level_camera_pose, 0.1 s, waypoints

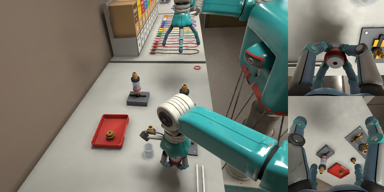R 129 308 726, 0 100 0, -16 0 -99, 126, tips 0 -73 123, 72 0 123, 0 72 123, -72 0 123. L 46 506 295, 0 100 0, -54 0 84, 21, tips 0 17 122, 17 0 122, 0 -18 122, -17 0 122. Base. Camera 564, -6 63 78, 99 10 0
R532577432500600500484500401126t500500500i500500500m500500500r500500500 L511627324500600500446500584021t500500500i500500500m500500500r500500500 B500500500

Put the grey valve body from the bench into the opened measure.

L512616324500600500446500584006t500495497i494500497m500506497r506500497
